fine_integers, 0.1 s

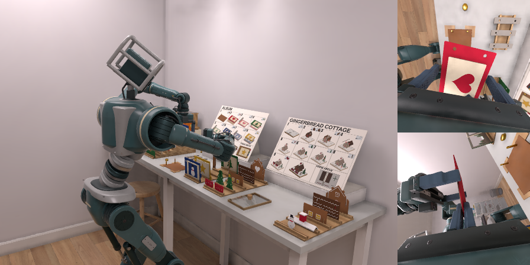R 427 85 191, -62 78 0, 0 0 -100, 5. L 416 149 194, 0 -1 -100, 97 -26 0, 110. Base. Camera -619 -1310 574, 61 77 -20, 79 -61 3
42672,8479,19073,-15081,-5264,5244,497,41616,14902,19388,24833,19132,-12,11000,0,0,0

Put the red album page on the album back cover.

42669,8477,19079,-15075,-5264,5244,443,41619,14897,19418,24835,19126,-4,10500,-8,16,1
